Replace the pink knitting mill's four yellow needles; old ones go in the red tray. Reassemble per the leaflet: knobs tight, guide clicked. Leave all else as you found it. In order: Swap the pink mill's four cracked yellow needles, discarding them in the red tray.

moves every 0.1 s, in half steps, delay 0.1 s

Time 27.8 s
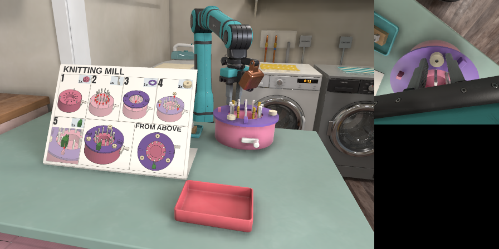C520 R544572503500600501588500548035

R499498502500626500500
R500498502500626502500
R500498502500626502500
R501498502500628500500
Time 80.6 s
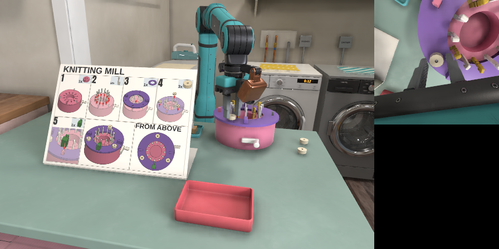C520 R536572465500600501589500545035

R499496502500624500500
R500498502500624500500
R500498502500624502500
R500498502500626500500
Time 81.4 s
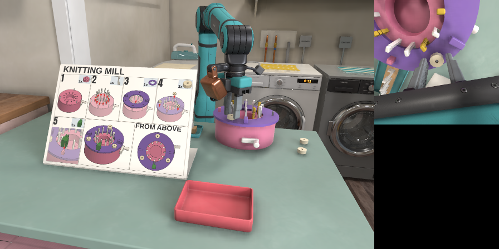C520 R536572465500600500542500409035

R499498502500624500500
R500498502500624500500
R500498502500624500500
R499498502500610500500
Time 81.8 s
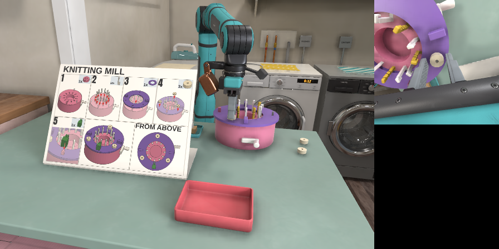C520 R536572465500600500473500404035

R499502503500588500500
R500502503500556500500
hold
hold
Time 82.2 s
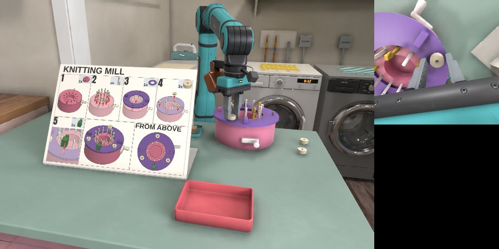C520 R536573465500600499422499437035

hold
R499498502500500500465
hold
hold
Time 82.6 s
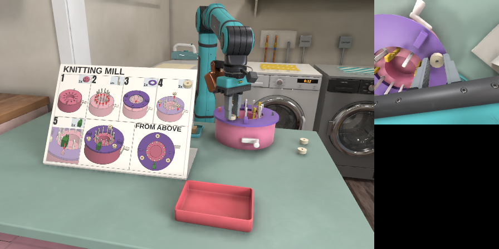C520 R536573465500600499422500438024

hold
hold
R500498503500472500500
R499496502500428500500
R499496502500394500500
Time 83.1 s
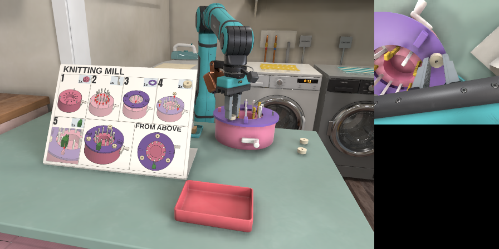C520 R536573465500600499428500430024

R500496503500378500500
R499496503500376500500
R499496503500376500500
R498496502500376500500
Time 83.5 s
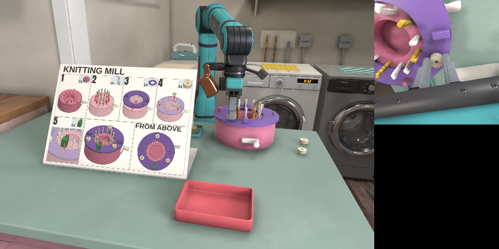C520 R536573465500600500497500400024

R500496502500376500500
R499496502500374500500
R499496502500376500500
R500496503500376500500
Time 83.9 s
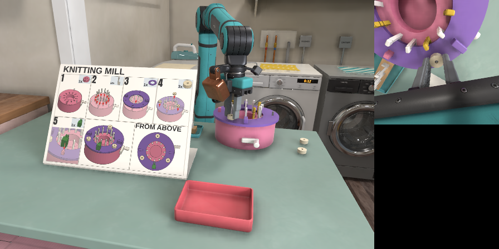C520 R536573465500600500570500428024

R500498503500376500500
R499498503500374500500
R499498503500374500500
R498498502500376500500
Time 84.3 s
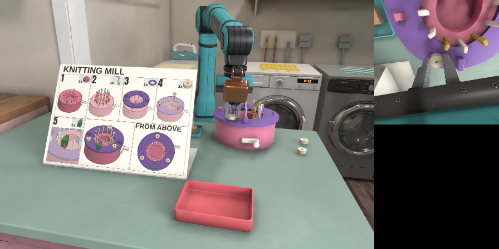C520 R536573465500600500600500501024

R500496502500376500500
R499496502500376500500
R499496502500376500500
R500498503500376500500
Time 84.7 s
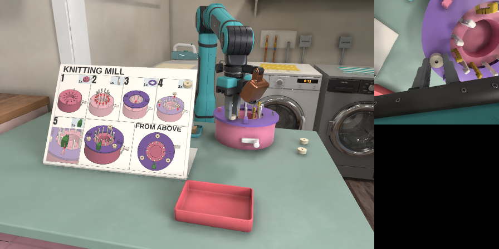C520 R536573465500600500576500565024

R500498503500374500500
R499498503502374499500
R499498502502376499500
R500496502502376500500
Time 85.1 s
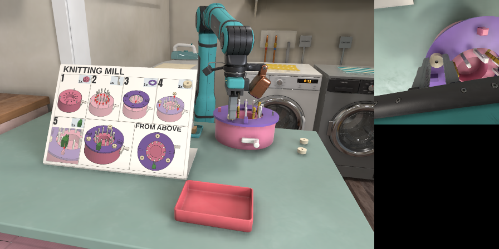C520 R536573465500600500506500600024

R500496502500376500500
R499496502500376500500
R499498502500376500500
R500498503500382500500
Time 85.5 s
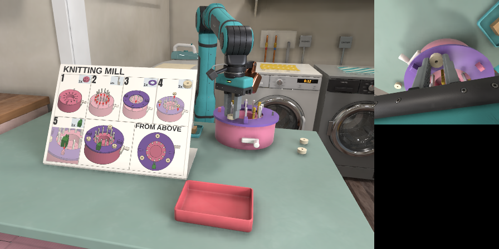C520 R536572465500600500432500574024

R500498503500402500500
R499496503500430500500
R499498502500462500500
R498498502500486500515
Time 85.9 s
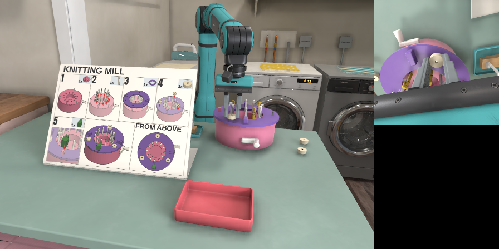C520 R536572465500600500401500515024

R498498502500498500511
hold
R500496502
R500496502500514500500
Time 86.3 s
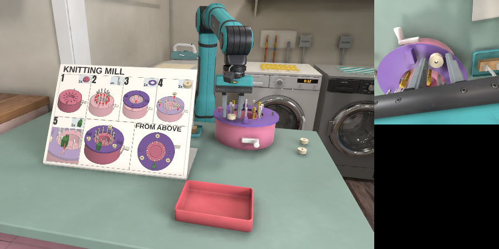C520 R536573465500600500401500512035

R500496502500554500500
R498496502500596500500
R499496502500620500500
R499496503500626500500
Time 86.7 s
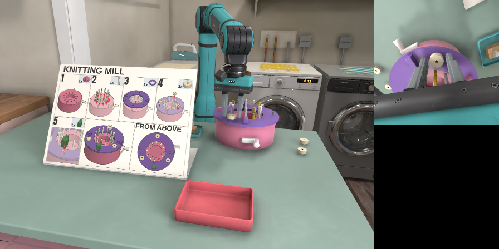C520 R536572465500600500408500540035

R500496503500628500500
R500496503500628500500
R499498502500628500500
R499498502500628500500
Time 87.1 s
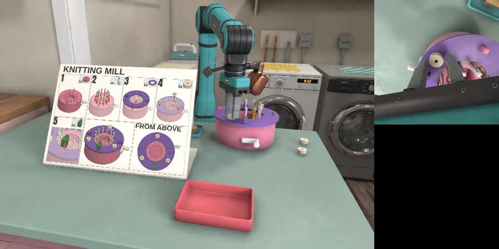C520 R536572465500600500477500597035

R500498502500628500500
R500496502498626500500
R501496502498626501500
R499498503498628501500
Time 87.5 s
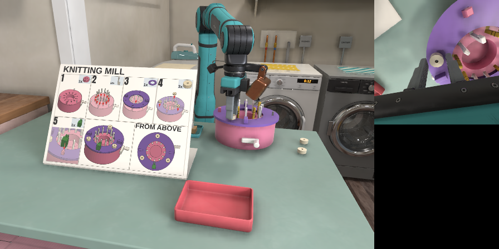C520 R536572465500600501547500588035

R500498503500628500500
R499498502500628500500
R499496502500626500500
R499498502500626500500
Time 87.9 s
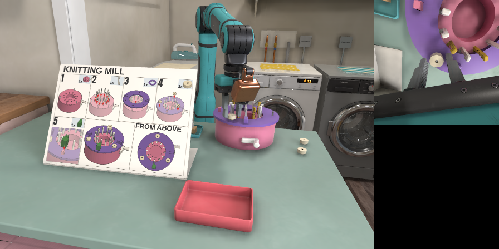C520 R536572465500600501599500516035

R500498502498628500500
R500498502498628500500
R499496503500628500500
R499498503500626500500
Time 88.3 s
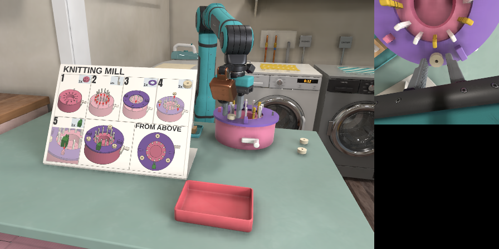C520 R536572465500600500585500447035

R499498501501626501500
R501498503502620501500
R499500502500598500500
R500502502500570500500
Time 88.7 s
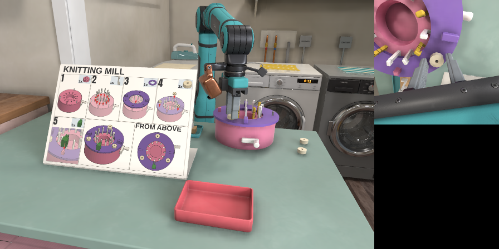C520 R536572465500600500512500401035

R500502502500538500500
R500500502
hold
hold
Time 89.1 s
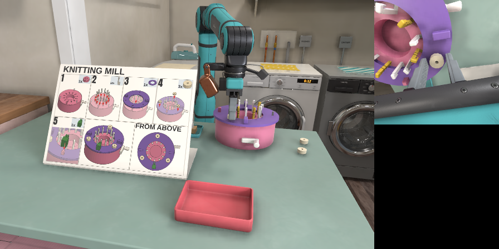C520 R536573465500600500488500401035

R498496502500500500465
hold
hold
hold
R498498502500486500500
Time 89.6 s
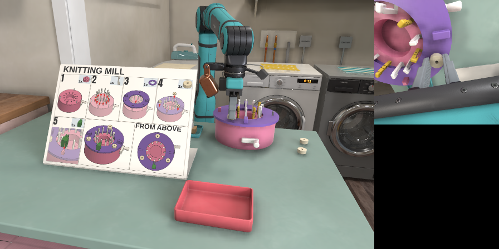C520 R536573465500600500488500401024

R498498502500444500500
R498498502500404500500
R500498502500380500500
R500498502500374500500
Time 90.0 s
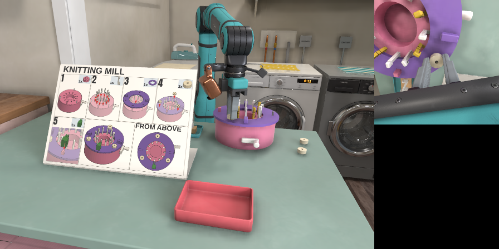C520 R536573465500600500528500404024

R499498502498372499500
R499498502498372499500
R499498501500372500500
R498498501499372498500
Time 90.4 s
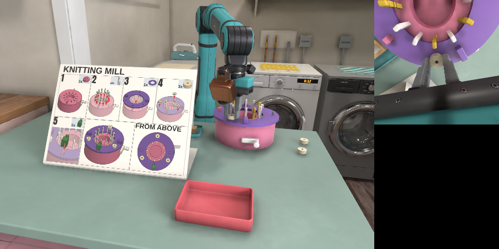C520 R536573465500600500589500455024

R499498503499372498500
R500498502500374500500
R500498502500374500500
R500498502500372500500
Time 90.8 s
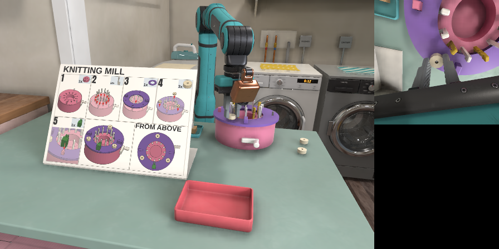C520 R536573465500600500597500525024

R499498502500372500500
R500498503500372500500
R500498503500372500500
R501498502502372499500
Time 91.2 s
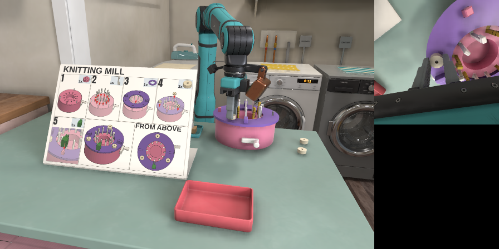C520 R536573465499600500539500592024

R501498502502374499500
R500498502500374500500
R500498502500372500500
R499498502500372500500
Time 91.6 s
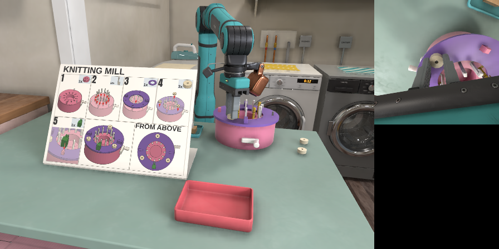C520 R536572465500600500459500591024

R501498503500372500500
R500498503500380500500
R500498503500402500500
R499498503500430500500
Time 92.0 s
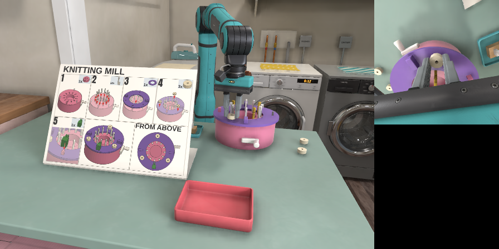C520 R536572465500600499406500534024

R501498502500462500500
R500498502500486500515
R500498502500498500511
hold
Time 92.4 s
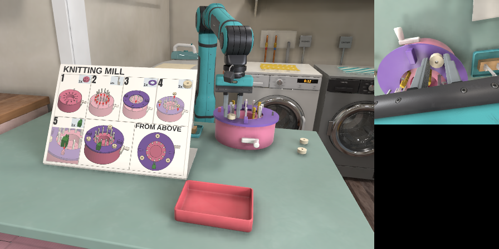C520 R536572465500600500401500512028

hold
R498496502500514500500
R498494502500554500500
R500494502500596500500
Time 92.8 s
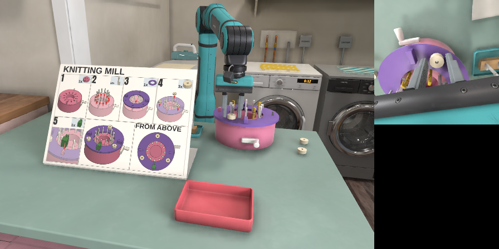C520 R536572465500600500401500517035

R500496502500620500500
R499496503500626500500
R500496503500628500500
R500496503500628500500
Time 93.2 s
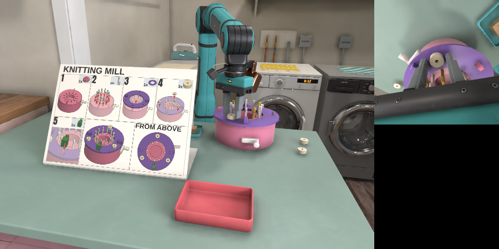C520 R536572465500600500439500580035

R499498502500628500500
R499498502500628500500
R498498502498628500500
R498498502498626500500
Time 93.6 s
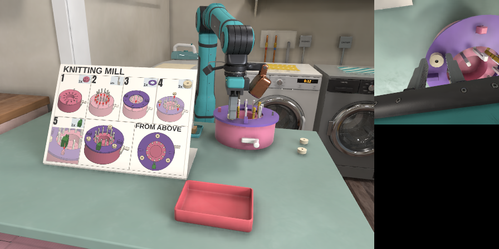C520 R536572465500600501518499598035

R499498502498626501500
R499498503500628500500
R500498503500628500500
R500496503498628499500
